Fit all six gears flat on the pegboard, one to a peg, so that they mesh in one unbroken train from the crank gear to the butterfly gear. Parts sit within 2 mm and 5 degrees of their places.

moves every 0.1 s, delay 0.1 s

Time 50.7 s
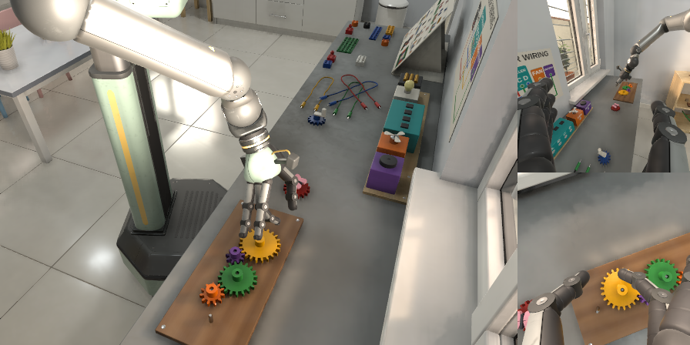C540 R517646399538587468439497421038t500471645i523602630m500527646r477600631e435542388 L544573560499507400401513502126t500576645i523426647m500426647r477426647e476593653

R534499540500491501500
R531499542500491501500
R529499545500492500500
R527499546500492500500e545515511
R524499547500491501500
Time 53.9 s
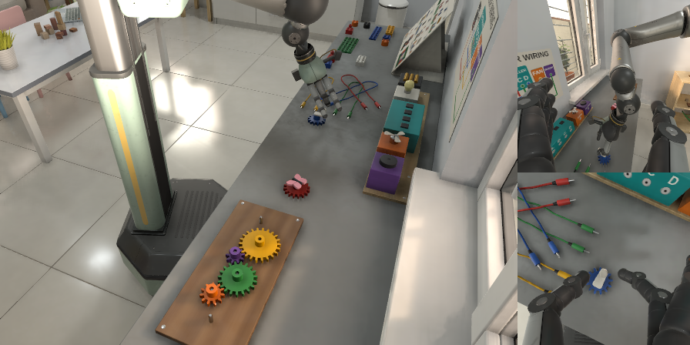C540 R552654523545589501510496401038t500471645i523602630m500527646r477600632e521558455 L544573561499507400401513502126t500576645i523426647m500426647r477426647e476594654

hold
hold
R498505500t500504500m500497500r500503498
R497512500t500505500m500496500
R497517499t500505500m500496500
R498518499t500505500m500496500
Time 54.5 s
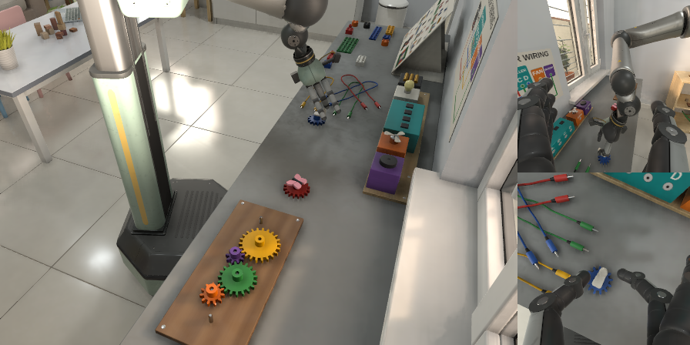C540 R551657523545589501510496401032t500474645i523602630m500524646r477602630e520561455 L544573561499507400401513502126t500576645i523426647m500426647r477426647e476594654

R499515499t500505500m500496500
R498511499t500505500m500496500
R499504499t500505500m500496500
Rt500505500m500496500
Rt500505500m500496500
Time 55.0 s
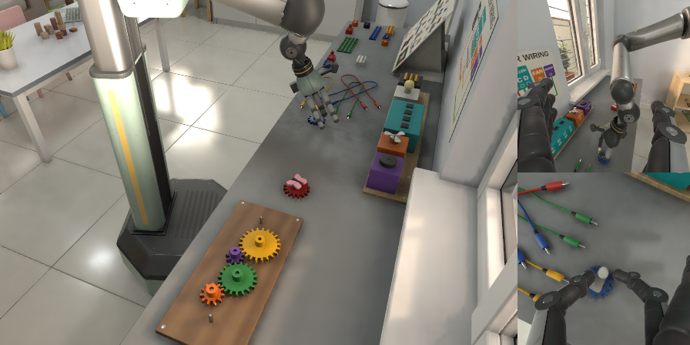C540 R551663523545589501510496401022t500480645i523602630m500520646r477602629e520564456 L544573560499507400401513502126t500576645i523426647m500426647r477426647e476594654

Rt500505500m500496500
Rt500505500m500496500
Rt500505500m500496500
Rt500505500m500496500
Rt500502499m500496499
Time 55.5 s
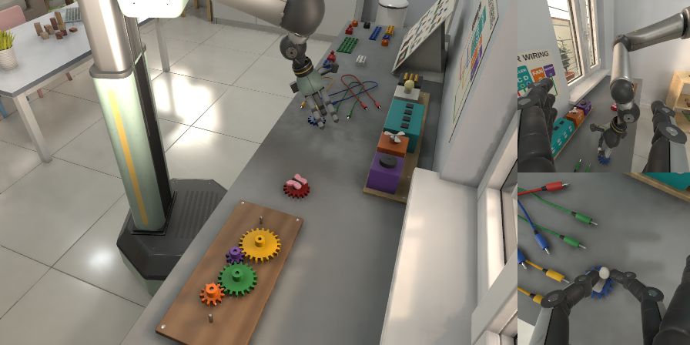C540 R551663523545589501510496401010t500487645i523602630m500515647r477602629e520564456 L544573560499507400401513502126t500576645i523426647m500426647r477426647e476594654

Rt500506497i500496503m500489495r500496503
Rt500511495i500494505m500482492r500494505
R499498500t500512494i500494505m500481491r500494505
R499491500t500512495i500494505r500494505
R498481498i500494505m500482492r500494505
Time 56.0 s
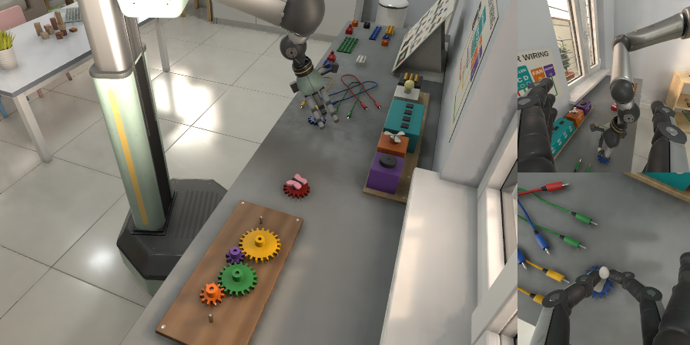C540 R551663523545589501510496401007t500488645i523597634m500513646r477597634e520564456 L544573560499507400401513502126t500576645i523426647m500426647r477426647e476594654

R496471489500502500500t500512495i500493505r500493505
R493466478500505500500t500510496i500493504m500485494r500493504
R490470464500506500500t500509497i500495503m500487495r500493504
R487479455500507500500t500510496i500494503m500485494r500493504e493477468
R486487450500507500500t500511495i500493504m500483492r500493504e490474467
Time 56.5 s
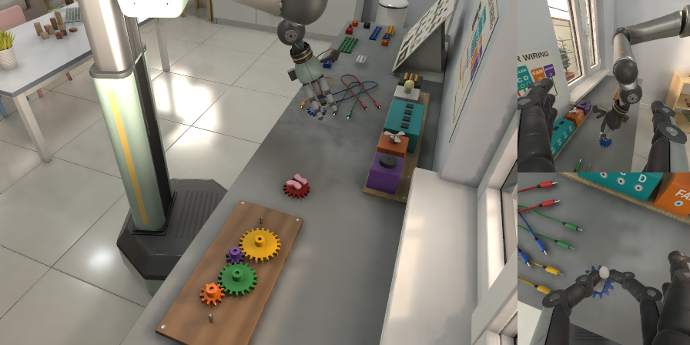C540 R547647509545589498502496400007t500488645i523587640m500513646r477587641e518553443 L544573560499507400401513502126t500576645i523426647m500426647r477426647e476594654

R486493450499507500500t500512495m500481492r500493504
R485497449499507500500t500510495i500494503m500484493r500494503
R485498448500507500500t500506497m500490496
R485499448500507500500t500505498m500492497
R484499449500507500500
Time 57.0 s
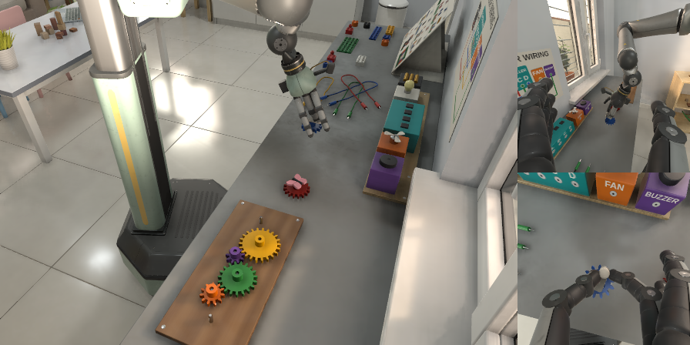C540 R539645481545589492489496401008t500488645i523579645m500513646r477579645e506548421 L544573560499507400401513502126t500576645i523426647m500426647r477426647e476593654

R484499450500507500500r500501500
R483500449499507501500r500501499
R483500450499506500500
R483499450500507500500i500501499
R480499451500507500500
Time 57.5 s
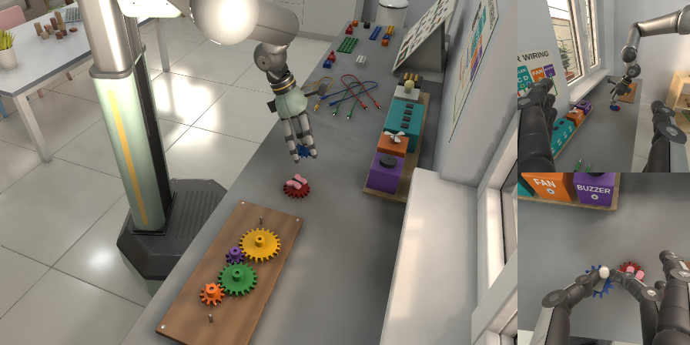C540 R531645456543589486478495403008t500487645i523579645m500513646r477579644e486547403 L544573560499507400401513502126t500576645i523426647m500426647r477426647e476593654

R479499451500507500500
R478500451500507500500
R476500453500507500500
R474499455500507500500
R472499457500506499500
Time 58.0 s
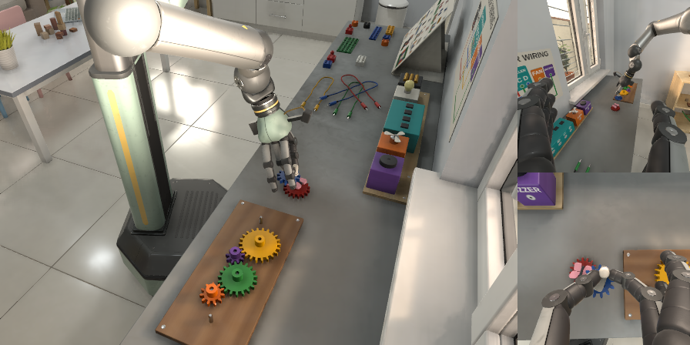C540 R517645427540589480463496407008t500487645i523580644m500513646r477580644e445545388 L544573560499507400401513502126t500576645i523426647m500426647r477426647e476593654

R471501459499506499500
R471504462499506500500
R476509468500506500500e463498504
R482513476500505500500e477501503
R490513487e494500502
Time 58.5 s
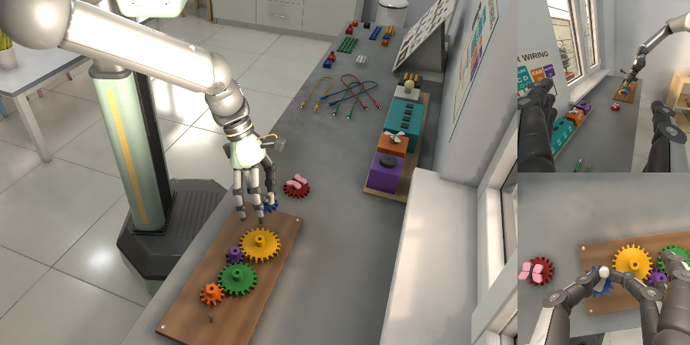C540 R504649408538589475454495412008t500487645i523580644m500513646r477580644e421543390 L544573560499507400401513502126t500576645i523426647m500426647r477426647e476593653

R496512496500501500500e505500500
R499507500e507500499
Re504499498
hold
hold
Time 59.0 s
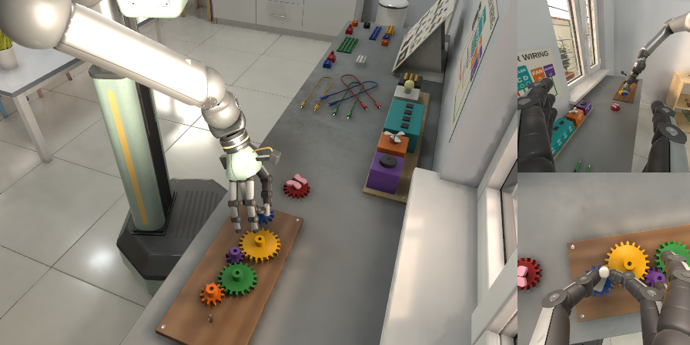C540 R503653407538589475453495412008t500487645i523580644m500513646r477580644e423543389 L544573560499507400401513502126t500576645i523426647m500426647r477426647e476593653

hold
hold
R499499501
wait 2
R499500501
R499500502500502500500
R499501502501504501500
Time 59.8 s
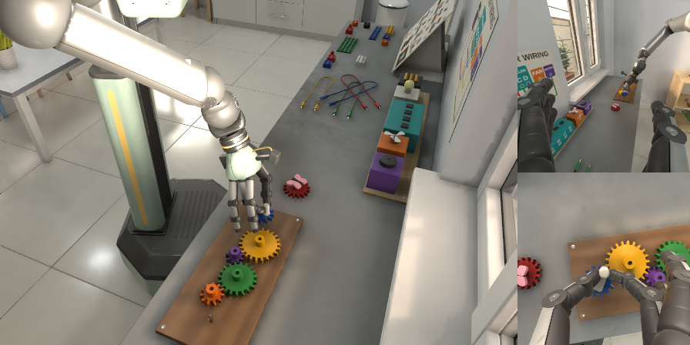C540 R503653407538589475452495412008t500487645i523580644m500513646r477580644e423543389 L544573560499507400401513502126t500576645i523426647m500426647r477426647e476593653

R500501502502504502500
R500501502501504502500
R499502502
R499504501
R499505501
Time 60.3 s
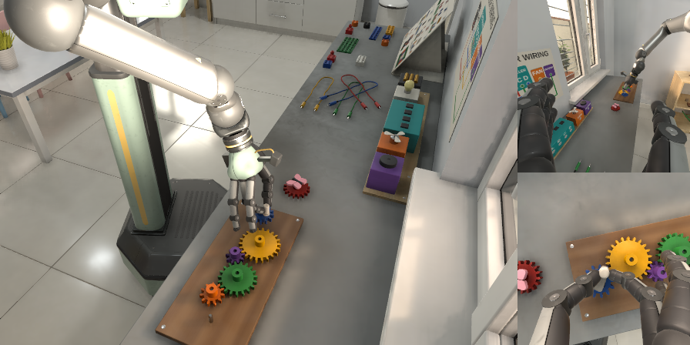C540 R503655408534590474447496415008t500487645i523580644m500513646r477580644e428544389 L544573560499507400401513502126t500576645i523426647m500426647r477426647e476593653

R499504500
R499504500
R499504501
R499504501
R499504500
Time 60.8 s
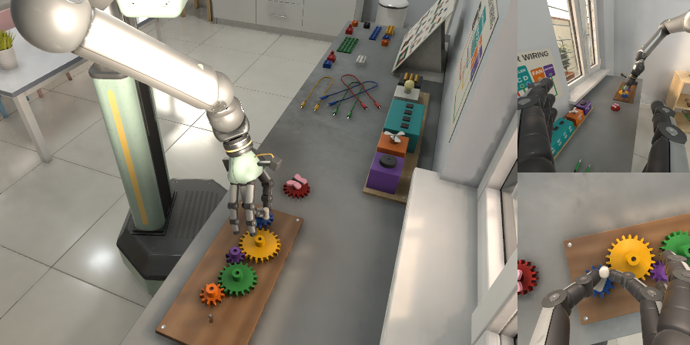C540 R503658408534590474447496415008t500487645i523580644m500513646r477580644e430544389 L544573560499507400401513502126t500576645i523426647m500426647r477426647e476593653

R499504500
R499504501
R499504501
R499504500
hold
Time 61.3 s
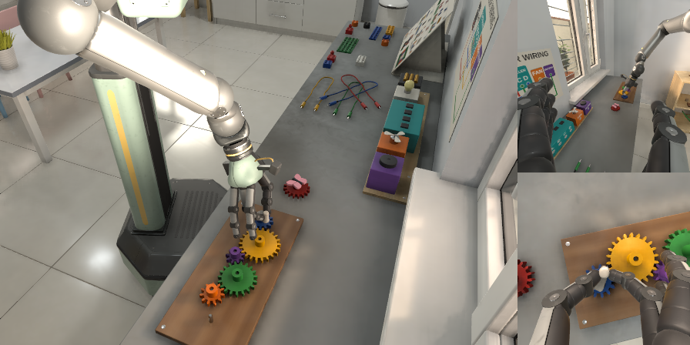C540 R503660408534590474447495415008t500487645i523580644m500513646r477580644e431545388 L544573560499507400401513502126t500576645i523426647m500426647r477426647e476593653

R499500501
Rt500507497i500499501m500490496
Rt500505498m500492497
Rm500493498
Rt500501499i500500499m500498499
R499499501t500499500m500501500
Ri500501499
R500499500t500499500m500501500
Rt500498500
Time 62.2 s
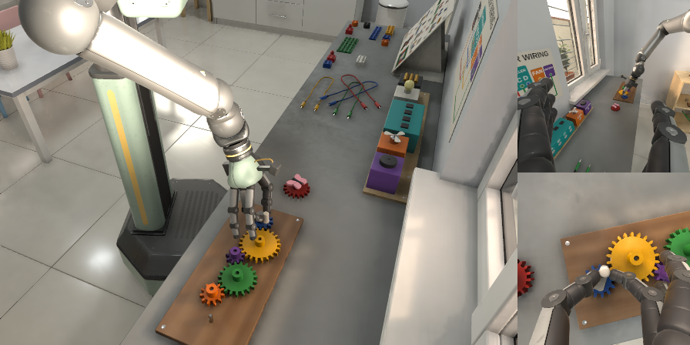C540 R503660408534590474447495415010t500487644i523580644m500515646r477580644e432545388 L544573560499507400401513502126t500576645i523426647m500426647r477426647e476593653

R499497500t500496500m500503500
R499491501t500491500i500507497m500506500r500508496
R501484503t500489500i500511494m500510500r500515492
R506479512500502500500t500487500i500517490m500512500r500516490
R513476522500503500500t500487500i500515490m500513500r500513491
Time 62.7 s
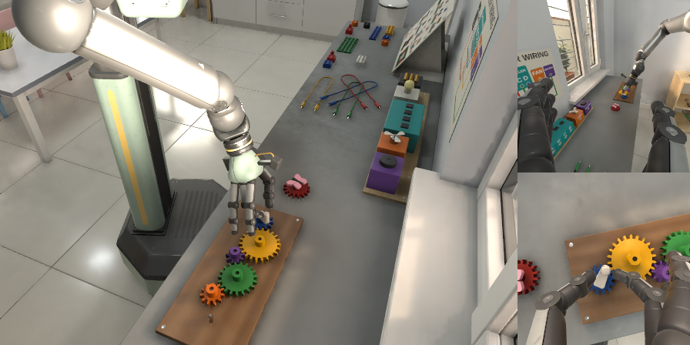C540 R504654410534590474446496416029t500477645i523590638m500524646r477592638e431544388 L544573560499507400401513502126t500576645i523426647m500426647r477426647e476593653

R519482532499504499500t500487500i500511492m500513500r500509493
R523490539498506499500t500487500i500505495m500512500r500507494
R525496542498506500500i500503497m500507500
R526499542498506500500i500502498
R524502540498506499500i500504496
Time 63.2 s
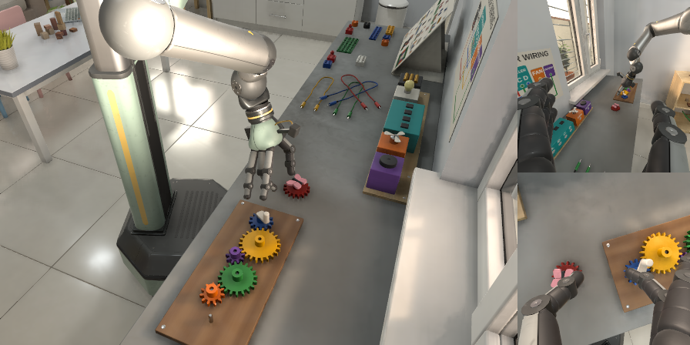C540 R517650430532589469438495421058t500462645i523599632m500538646r477602630e466549393 L544573560499507400401513502126t500576645i523426647m500426647r477426647e476593653

R520505537498505499500i500504496e572510536
R515509530499504499500e557504536
R511513521499504500500e544500530
R506513510499503500500e526502520
R501511503e513500510
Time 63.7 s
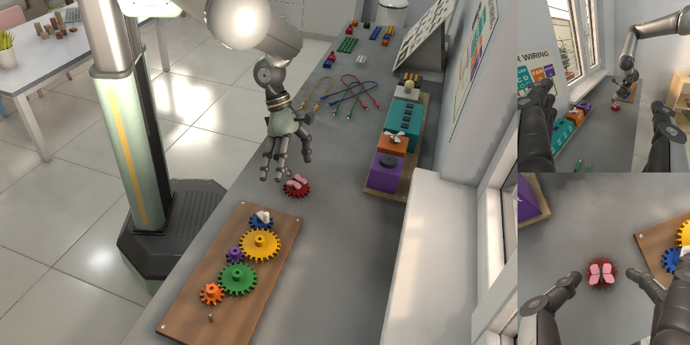C540 R525655443530588464433493426059t500461645i523599632m500538646r477602629e493551409 L544573560499507400401513502126t500576645i523426647m500426647r477426647e476593654

R499506500
hold
hold
hold
R498506500t500503500i500504497m500497500
R497513499500499500500t500505500m500495500
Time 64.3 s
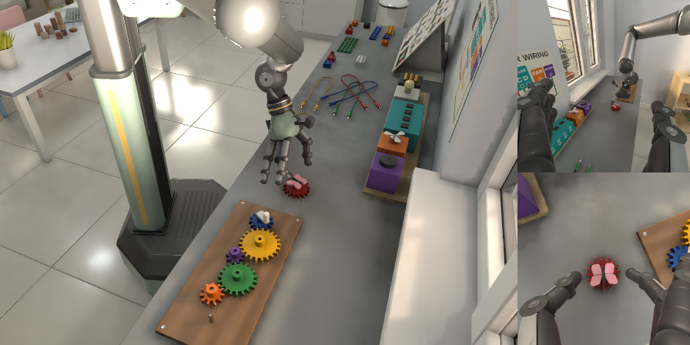C540 R525657444530588464433493426059t500461645i523599632m500538646r477602629e494552410 L544573560499507400401513502126t500576645i523426647m500426647r477426647e476593654

R497518499
R497519500t500505500m500495500
R499516500t500505500m500495500
R499511500t500505500m500495500
Rt500505500m500495500
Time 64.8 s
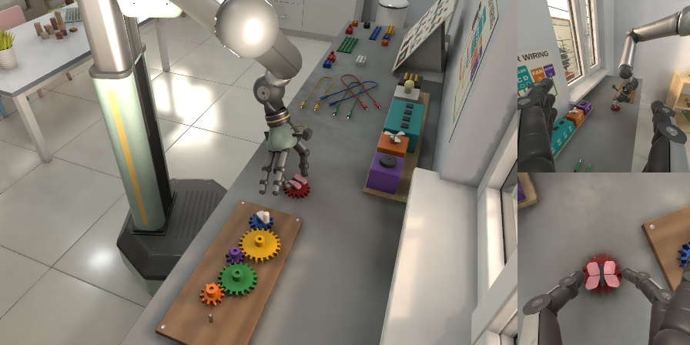C540 R524666443531588464433493426047t500467645i523603629m500531647r477602629e494557411 L544573560499507400401513502126t500576645i523426647m500426647r477426647e476593654

R499501501t500505500m500495500
Rt500505500m500495500
R499499500t500505500m500495500
Rt500501500m500498500
Rt500503499i500498502m500494498r500498502
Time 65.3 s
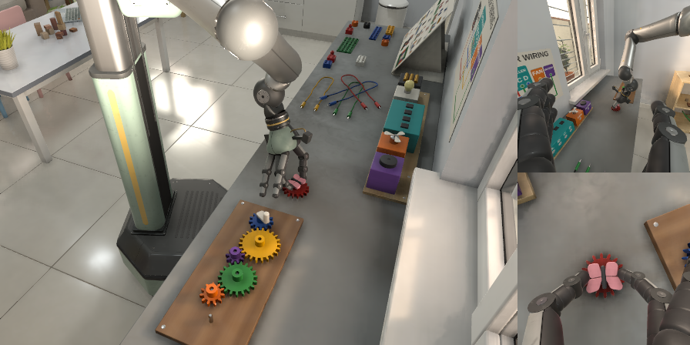C540 R524667443531588464433493426036t500472645i523603629m500526647r477602629e494557411 L544573560499507400401513502126t500576645i523426647m500426647r477426647e476593654

Rt500506498i500494505m500489496r500495504
Rt500507498r500494505
Rt500508498i500494505m500489497r500494505
Rt500506499i500494505m500493499r500494505
R499498500i500494505r500493505
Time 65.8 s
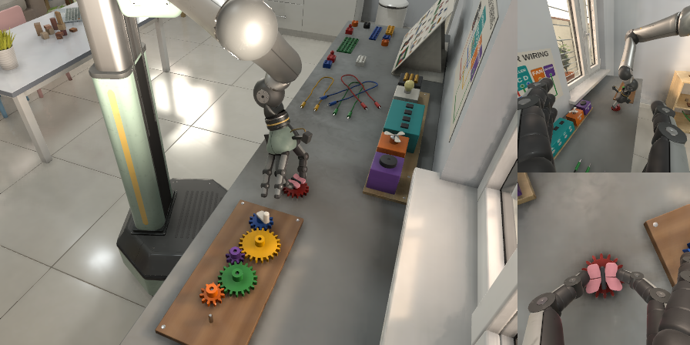C540 R524667443531588465433493426033t500473645i523597634m500524646r477597634e494557411 L544573560499507400401513502126t500576645i523426647m500426647r477426647e476593654

R499491500i500493505r500493504
R499481499i500496503m500491498r500493504
R497469495500501500500r500493504
R494461489500503500500
R488463478500505500500m500490497r500494503
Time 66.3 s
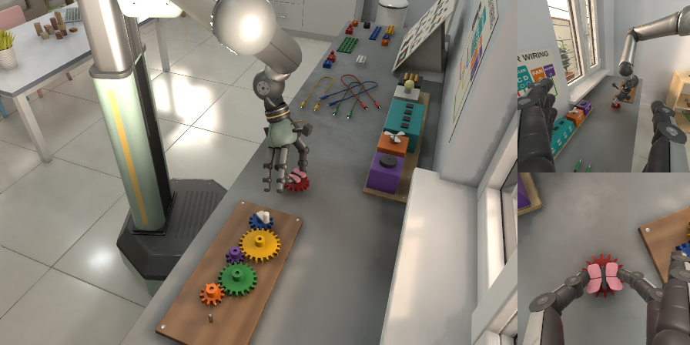C540 R523657442530588464432494427033t500473645i523591639m500524646r477586641e491550407 L544573560499507400401513502126t500576645i523426647m500426647r477426647e476593654

R483469466500505500500t500507498i500499501m500488497r500494503
R480478459500505500500t500509498m500486496r500494503
R477486455500506499500t500507498m500489497
R477493454500506500500t500505499m500492498
R477496454500505500500r500500501
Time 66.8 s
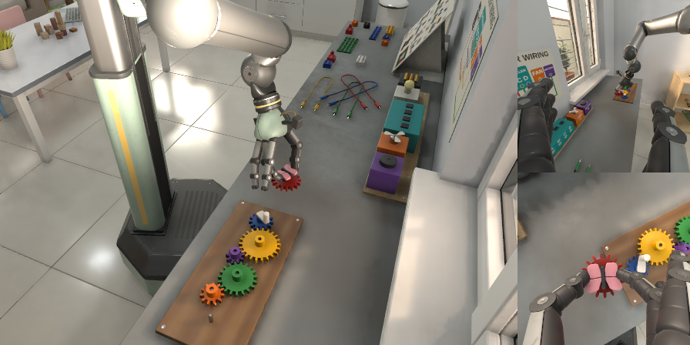C540 R513645422527588462425494434033t500473645i523589640m500524646r477579644e461545391 L544573560499507400401513502126t500576645i523426647m500426647r477426647e476593654

R477498454500505500500r500501500
R476498453500505500500i500501499
R476499454500505499500e436502501
R477499455500505499500e442505505
R477499454500505500500t500507498i500497502
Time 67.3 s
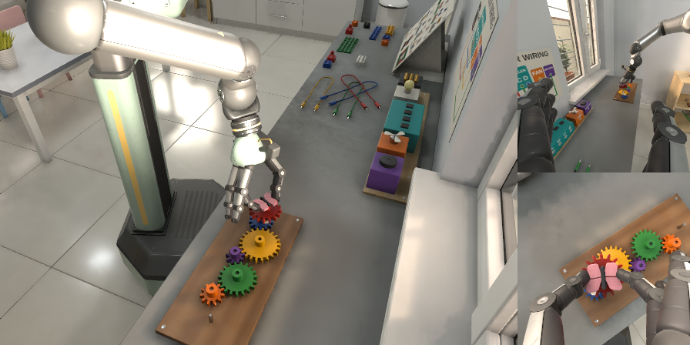C540 R501644396523589460419495441033t500473645i523589639m500524646r477580645e425545389 L544573560499507400401513502126t500576645i523426647m500426647r477426647e476593654

R476499454500505500500t500506498i500496502
R477499455500505499500
R477499454500505499500e468501510
R477501455500505500500i500497502e476504509
R477504455500505500500i500496502e482503507
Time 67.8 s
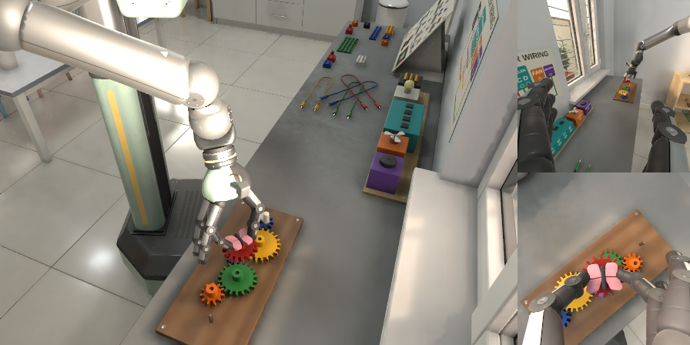C540 R488644370520589459414495449033t500473645i523585641m500524646r477580645e405546395 L544573560499507400401513502126t500576645i523426647m500426647r477426647e476593653

R478508457500505500500m500491498e491500504
R479512460500505500500i500498501m500492498e496499501
R485517471500504499500i500498501m500491498e502503500
R490520482499503499500t500508498i500497501m500489497r500499500
R495517492499502500500t500509498i500498501m500487496
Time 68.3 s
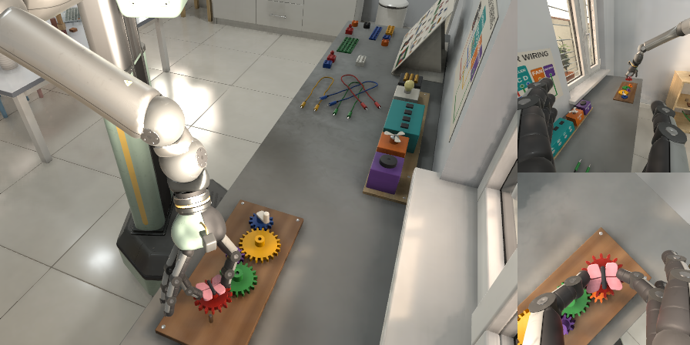C540 R478650351516589458410496456033t500473645i523582644m500524647r477580644e403547396 L544573560499507400401513502126t500576645i523426647m500426647r477426647e476593653

R497513498t500510497i500498501m500485495r500499500
R499506501t500509498i500498501m500487496r500499500
Rt500505499m500492498
Ri500499500r500501500
Ri500501499
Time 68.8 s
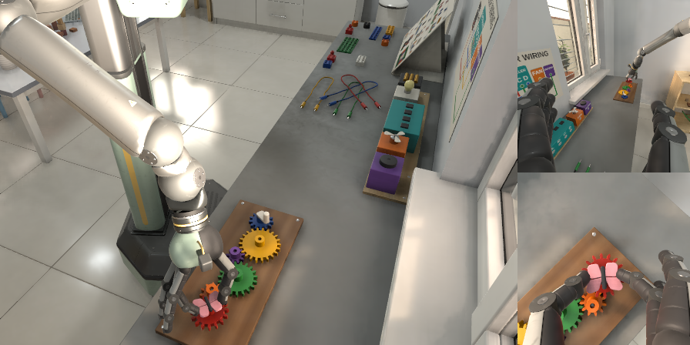C540 R477656348516589457409496458033t500473645i523578645m500524646r477578645e406547394 L544573560499507400401513502126t500576645i523426647m500426647r477426647e476593653

R499499501i500502499
R500501501501501501500
R501502502501502501500
R501503502
R499504501
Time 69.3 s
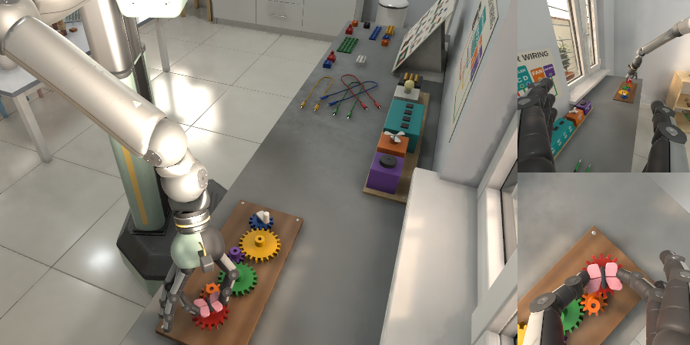C540 R478658349514589458409495459033t500473645i523580644m500524646r477579645e408547394 L544573560499507400401513502126t500576645i523426647m500426647r477426647e476593653

R498504501
R499504501
R500504501e509496497
R499504501e510495497
R499504501e508495497
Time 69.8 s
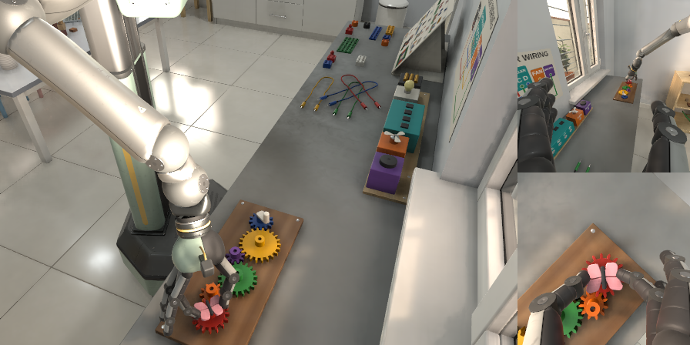C540 R477661349514589458409495459033t500473645i523580644m500524646r477579645e412546392 L544573560499507400401513502126t500576645i523426647m500426647r477426647e476594653

R500503501500500500500e508498498
R499503501e510497498
R499504501e511495497
R499505501
R499504501
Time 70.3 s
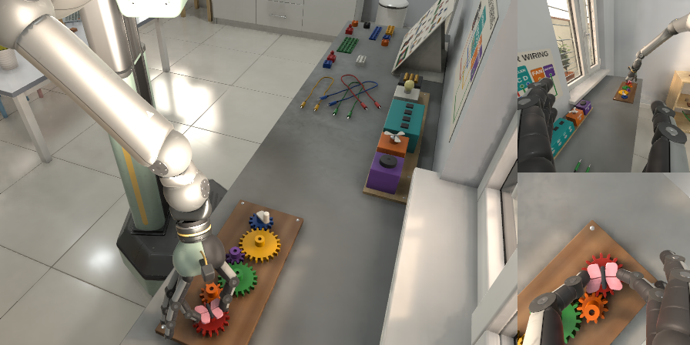C540 R477664349514590458409495459033t500473645i523580644m500524646r477579645e416544391 L544573560499507400401513502126t500576645i523426647m500426647r477426647e476594653

hold
hold
Rt500505499m500493498e503498499
Rt500502500m500498500
Rt500499500m500501500
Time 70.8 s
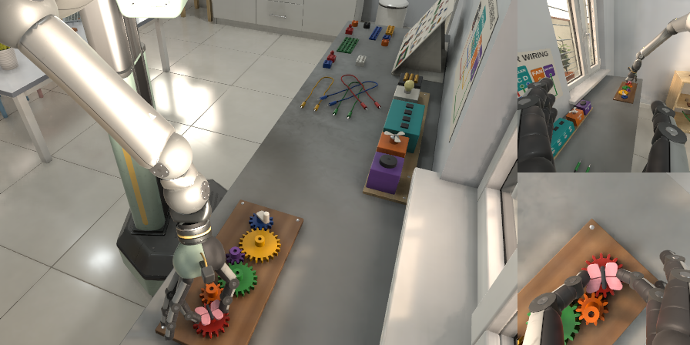C540 R477664349514590458409495459033t500473645i523580644m500524646r477579645e417544391 L544573560499507400401513502126t500576645i523426647m500426647r477426647e476593653

hold
Rt500499500m500501500
R499497501t500499500
R499491501t500496500m500503500e499495500
R499482501t500492500i500508496m500508500r500508496e492493502
R499471504499500500500t500490500i500514492m500510500r500514492e483493505
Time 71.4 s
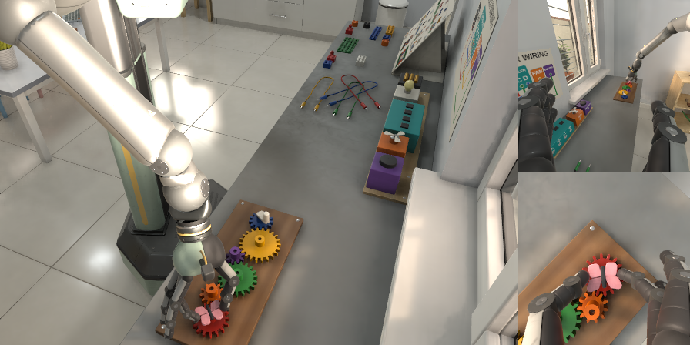C540 R477661349514590458409495459042t500469645i523581644m500528647r477580644e415542391 L544573560499507400401513502126t500576645i523426647m500426647r477426647e476593653

R498462508497500499500t500488500i500516491m500512500r500514492
R493461518496500498500t500488500i500513491m500512500r500513491
R490462528495500498500t500487500i500510492m500512500r500510492
R489465532495500499500i500507494m500509500r500508494e472492513
R490469532495500499500r500506495e477494511
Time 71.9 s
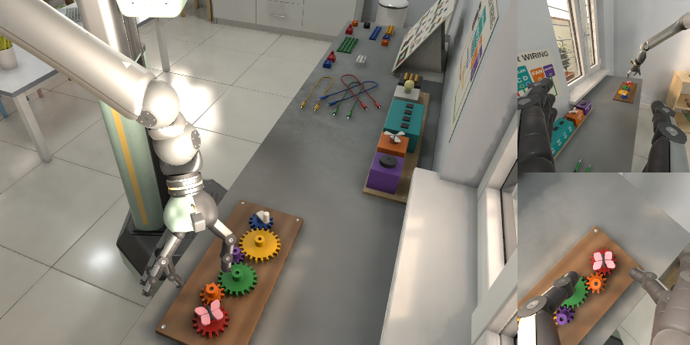C540 R474641360516586451409494460074t500453645i523600631m500545647r477599632e399536397 L544573560499507400401513502126t500576645i523426647m500426647r477426647e476593653

R492475527496500498500i500503498e482494509
R493481522497500499500e488495507
R494486516498500500500
R496490510498500499500
R497495505
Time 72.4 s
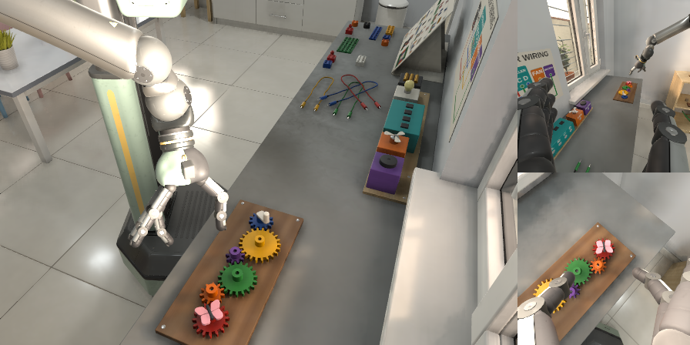C540 R471631370518582446409493460079t500451645i523603629m500547647r477603629e392533401 L544573560499507400401513502126t500576645i523426647m500426647r477426647e476593653

R498498502
hold
hold
hold
hold
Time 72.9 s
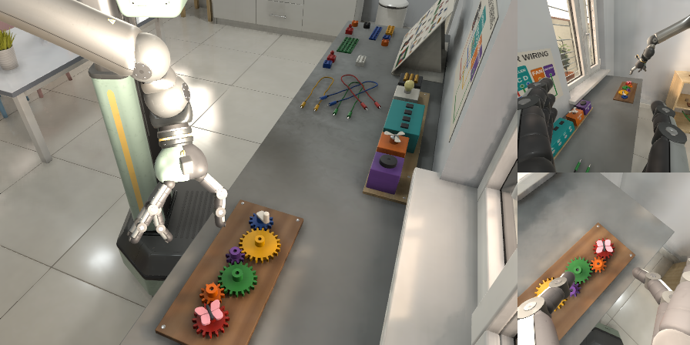C540 R471630370518582446409493460079t500451645i523603629m500547647r477603629e392533402 L544573560499507400401513502126t500576645i523426647m500426647r477426647e476593653

hold
hold
hold
hold
hold
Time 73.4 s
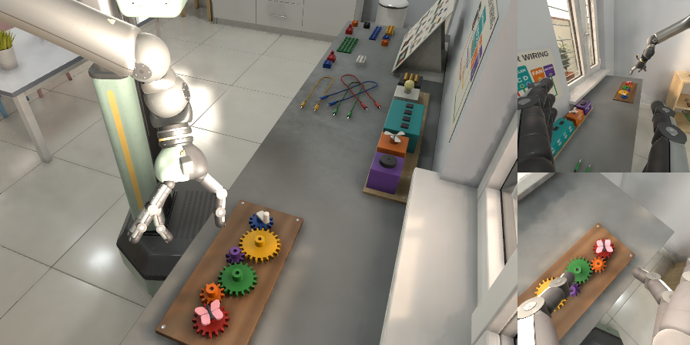C540 R471631370518582446409493460079t500451645i523603629m500547647r477603629e392533402 L544573560499507400401513502126t500576645i523426647m500426647r477426647e476593653

done
